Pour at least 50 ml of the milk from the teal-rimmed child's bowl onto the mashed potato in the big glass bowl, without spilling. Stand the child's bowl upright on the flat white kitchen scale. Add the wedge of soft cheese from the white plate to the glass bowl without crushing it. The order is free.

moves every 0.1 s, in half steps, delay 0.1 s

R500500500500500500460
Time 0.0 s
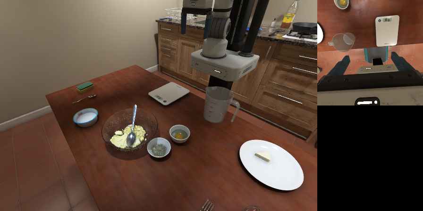C538 R541540427501600500434500575110e590446497

R505504491500500500460
R513512479500500500460
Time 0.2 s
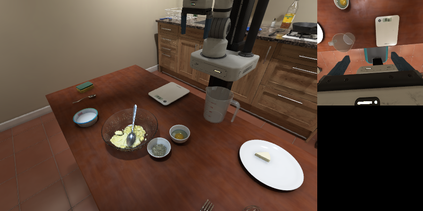C538 R541540427501600500434500576105e590446497

R524526460500504500460
R538542441500506500461
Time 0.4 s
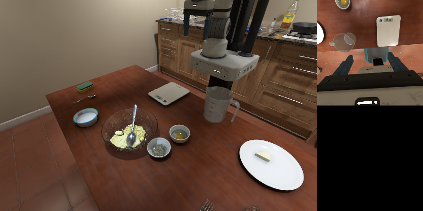C538 R542542424500600500435500576087e589446496

R548552424500510500500
R554556415500514500500
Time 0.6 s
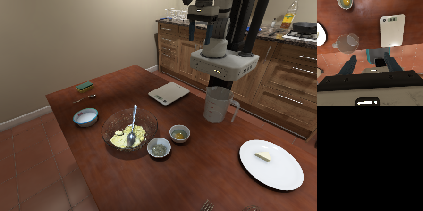C538 R547547418500600501437500577069e587446492

R555558412497518499500
R555560414497520499500
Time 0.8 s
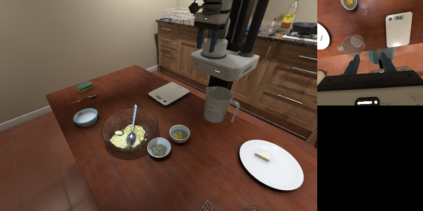C538 R552552409500600501441499581052e584447485

R557560414497520499500
R556560412500518500500
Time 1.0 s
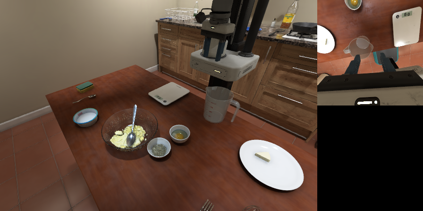C538 R558558401500600500447500585052e582448476

R556558412498518501500
R555558412497518499500
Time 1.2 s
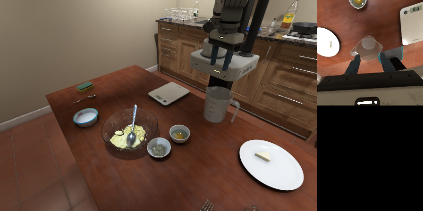C538 R564564392500600501452499588052e582451467

R555558414497518499500
R555560412499518498500
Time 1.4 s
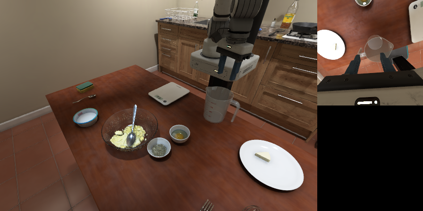C538 R569570383500600500458500591052e582454458

R556560412500520500500
R556560412498520501500
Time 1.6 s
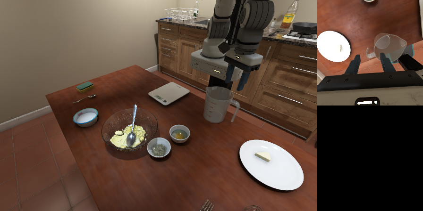C538 R575576375500600501464499593052e583458449

R555560412497518499500
R555562412497518499500
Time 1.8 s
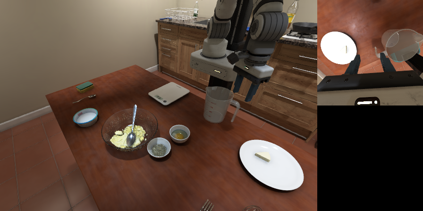C538 R581582366500600501470499596052e585464440

R553564413497518499500
R554566415498518501500
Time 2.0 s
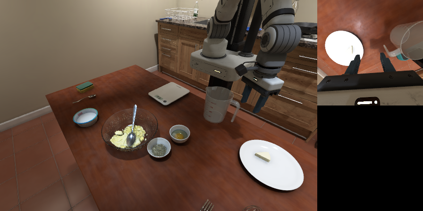C538 R586589357500600501476499597052e587470432

R551570418500518500500
R548576422500518500500
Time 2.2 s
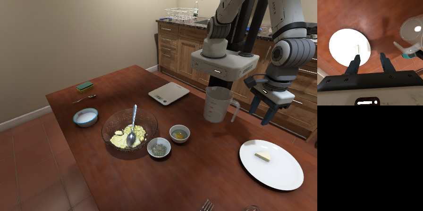C538 R592595349500600500482499598052e590477424

R542582433497516499500
R535584444497510499500
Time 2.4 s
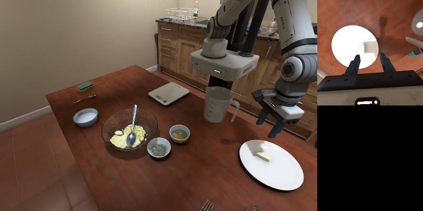C538 R597603342500600501488499599052e593486417

R523572462
R512554478
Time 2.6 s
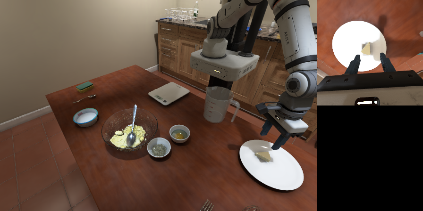C538 R600612337500600501491499600052e595494411

R502532490
R499512498498502501500
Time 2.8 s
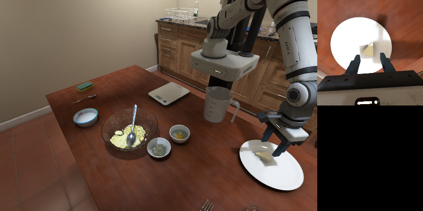C538 R601617335500600501491499600052e596500408

hold
R500498500
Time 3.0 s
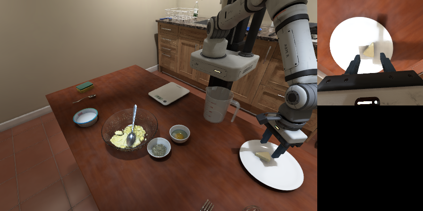C538 R601617335500600500492500600052e596501407

hold
R500504500500500500497
R501514497500500500496
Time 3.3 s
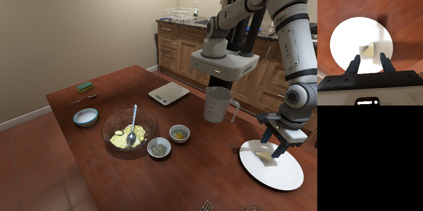C538 R601617335500600500492500600052e596501408

R504528494499502498509
R504544494499502498497
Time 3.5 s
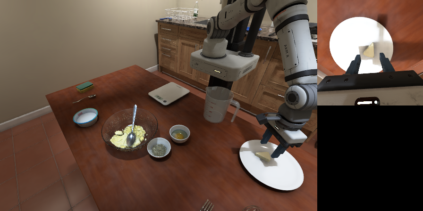C538 R601618335500600500492500600048e596502407

R503552497500504500500
R502544499500502500497
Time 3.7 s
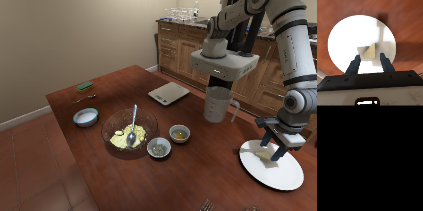C538 R602623334500600500493500600051e596505406

R502532499
R500516500500500500497
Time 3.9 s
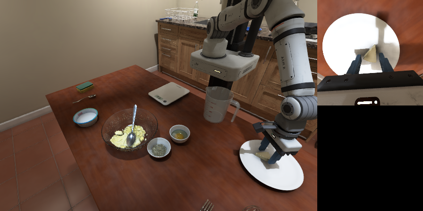C538 R602627334500600500494500600045e596508404

R500504500500500500497
R500498500
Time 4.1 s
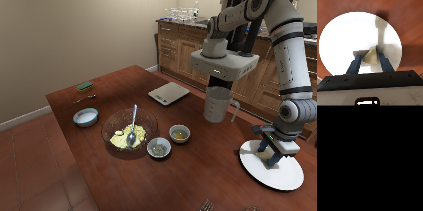C538 R602630334500600500494500600048e596510404

hold
R500500500500500500497
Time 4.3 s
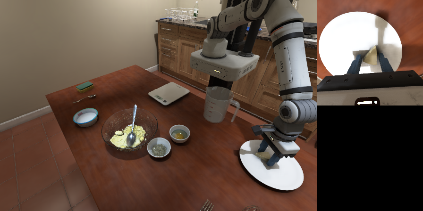C538 R602630334500600500494500600045e596510404

hold
R500500500500500500497
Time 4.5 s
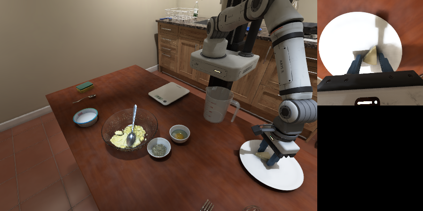C538 R602630334500600500494500600042e596510404

hold
R500500500500500500497
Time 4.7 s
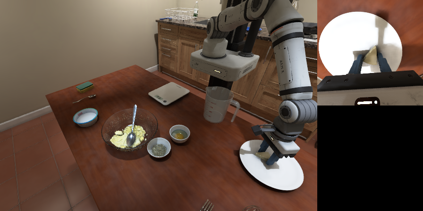C538 R602630334500600500494500600039e596510404

hold
R501498502500500500497
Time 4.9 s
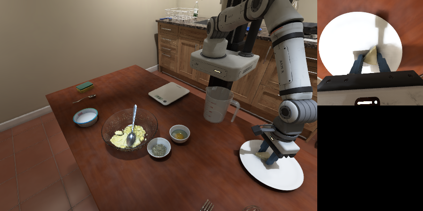C538 R602630334500600500494500600036e596510404

hold
hold
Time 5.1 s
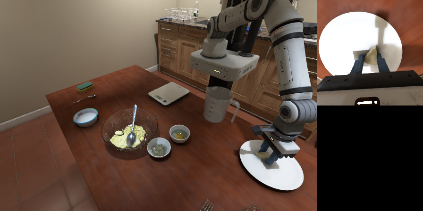C538 R602630334500600500494500600033e596510404

R500500500
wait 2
R500496500
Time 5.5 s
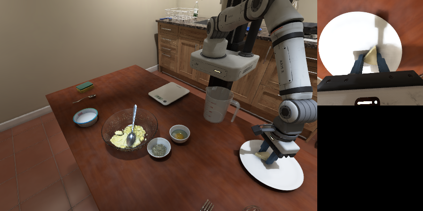C538 R602630334500600500494500600033e596510404

R498482501
R495462504
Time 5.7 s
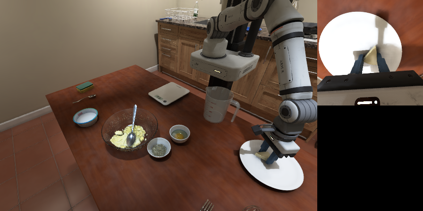C538 R602629334500600500494500600033e596509404

R482436514500502500500
R463422526
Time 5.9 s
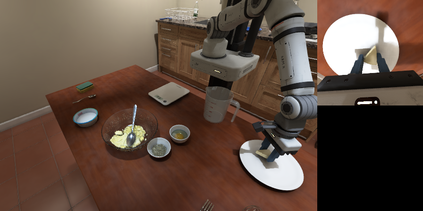C538 R601625334500600500494500600033e596507405

R438426543500506500500
R420444559500508500500
